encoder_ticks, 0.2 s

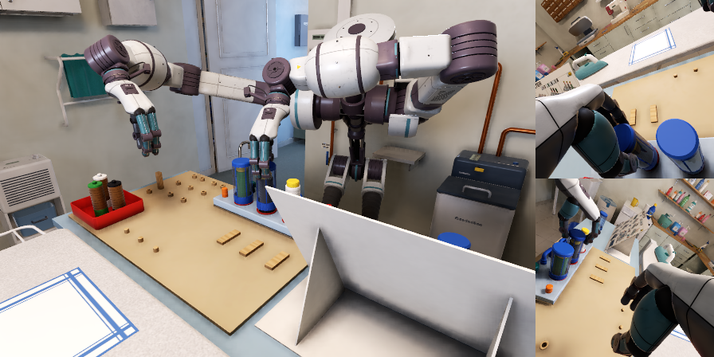R joints -28 118 78 77 126 -77 -47, 790 -435 231, 0 0 -100, 47 88 0, 55, tips 21 21 153, 30 96 155, 6 95 155. L joints 152 15 -99 108 76 -87 100, 686 -137 165, 0 1 -100, -99 -14 0, 47, tips 22 -22 153, 30 -90 155, 5 -89 154. Torso joints 279. Base. Camera 1444 192 479, -85 -36 -38, -38 92 -2
1727,3385,2934,2924,3485,1169,1509,55,21,21,153,30,96,155,6,95,155,3772,2222,920,3276,2912,1056,3191,47,22,-22,153,30,-90,155,5,-89,154,279,0,0,2048

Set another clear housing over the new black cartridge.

1725,3386,2933,2923,3485,1170,1507,55,21,20,153,30,96,155,6,95,155,3753,2262,930,3300,2885,1141,3054,32,23,-51,147,29,-72,150,6,-79,150,280,0,0,2048
